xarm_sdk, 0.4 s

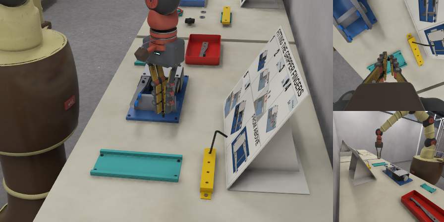R 619 -184 138, 0 0 -100, 97 -24 0, 8. Base. Camera 984 -1097 691, -32 80 -50, 93 36 -1
arm.set_servo_cartesian([618.6, -183.8, 137.9, 179.9, 0.0, 76.3])
arm.set_gripper_position(52)
base.move(0.0, 0.0, 0.0)

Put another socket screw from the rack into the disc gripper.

arm.set_servo_cartesian([584.1, -137.7, 137.8, 180.1, 0.0, 94.0])
arm.set_gripper_position(46)
base.move(0.0, 0.1, 0.0)
